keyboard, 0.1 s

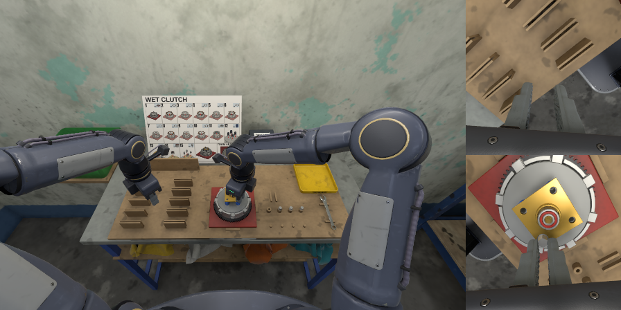R 25 609 390, 0 100 0, 48 0 88, 9. L -252 559 356, 0 100 0, 71 0 -70, 24. Base. Camera 723, 0 72 70, 100 0 0

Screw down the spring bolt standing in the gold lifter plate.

R> a1 e13 x9
